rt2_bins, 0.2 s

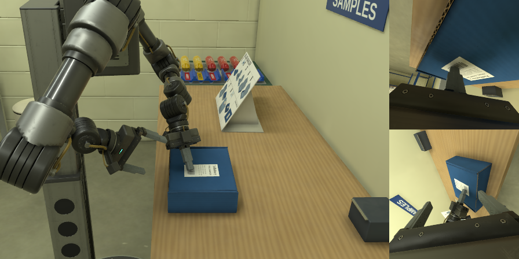R 153 -201 213, 83 25 -49, -52 8 -85, 110. L 290 -83 93, 17 -60 -78, 96 27 0, 0. Base. Camera 66 -1170 757, 19 88 -43, 98 -20 3

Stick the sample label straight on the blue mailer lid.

0 128 128 128 128 128 128 0 128 128 128 128 128 128 254 128 128 128
